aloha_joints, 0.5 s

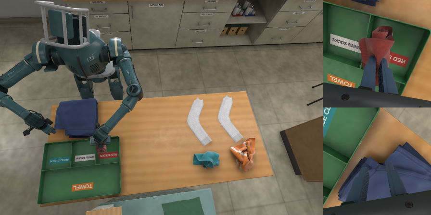R joints 83 54 -85 106 -94 91 -84, 448 -247 161, 0 0 -100, -70 -72 0, 30. L joints 94 17 -99 64 -74 75 44, 573 58 171, -1 -22 -98, 1 98 -22, 7. Torso joints 413. Base. Camera 828 318 1323, -37 12 -92, 13 99 8
[1.632, 0.304, -1.735, 1.112, -1.291, 1.315, 0.761, 0.06, 1.449, 0.949, -1.477, 1.856, -1.645, 1.586, -1.469, 0.27, 0.413, 0.000, 0.000, 0.000]

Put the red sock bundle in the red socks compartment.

[1.564, 0.195, -1.746, 0.948, -1.307, 1.286, 0.698, 0.06, 1.449, 0.949, -1.477, 1.856, -1.645, 1.585, -1.470, 0.27, 0.413, 0.000, 0.000, 0.000]
